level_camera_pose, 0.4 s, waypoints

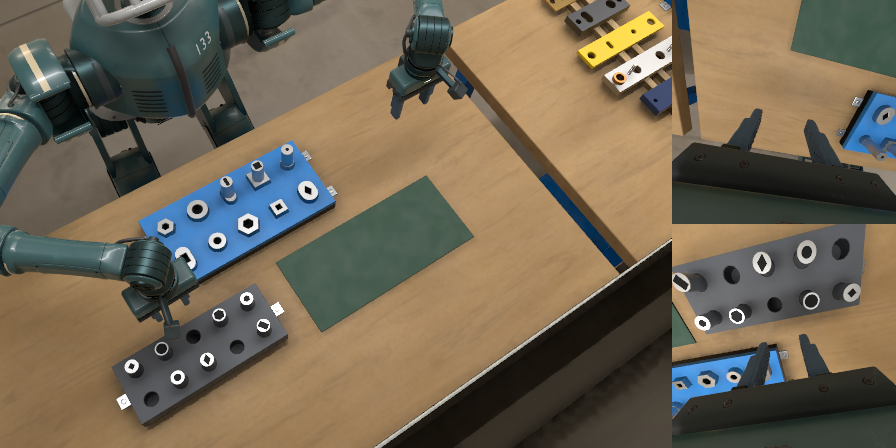R -217 1133 342, 0 100 0, -82 0 -58, 42. L 218 1096 757, -1 100 0, -84 0 -55, 60. Base. Camera 1253, 6 91 41, 100 -6 0
R446783335500600500418500442042 L554774439499600500416500445060 B500500500

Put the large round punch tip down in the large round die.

R442788321500600500416500445042
